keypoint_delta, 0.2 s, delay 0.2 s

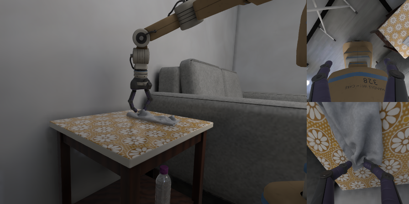R -57 119 750, 0 98 19, -88 9 -47, 28, tips 0 -23 146, 0 22 146. L 92 -268 116, 0 100 0, -9 0 100, 126, tips 0 75 146, 0 -74 147. Camera 650, 0 11 99, 100 -3 0

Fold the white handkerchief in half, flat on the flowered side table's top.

R500507500503499502495500498t500500500i500500500 L500500500
